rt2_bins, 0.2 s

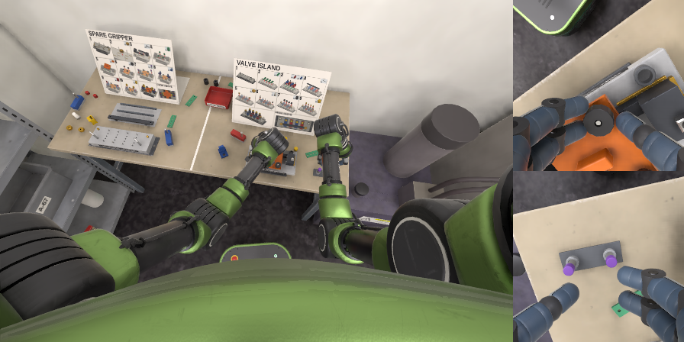R 464 -333 129, 0 0 -100, 35 94 0, 32, tips 0 -25 145, 12 24 147, -12 24 147. L 506 -64 91, -8 -6 -99, 80 59 -10, 23, tips 0 23 146, 12 -17 147, -12 -16 147. Base. Head -4 67. Camera 92 -6 965, 39 -3 -92, -7 -100 0

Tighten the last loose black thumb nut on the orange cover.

0 128 128 128 128 128 128 191 128 128 128 128 128 128 128 128 128 128 127 128 127 128 89 214 128 128 128 128 131 128 128 128 128 128 128 128 128 128
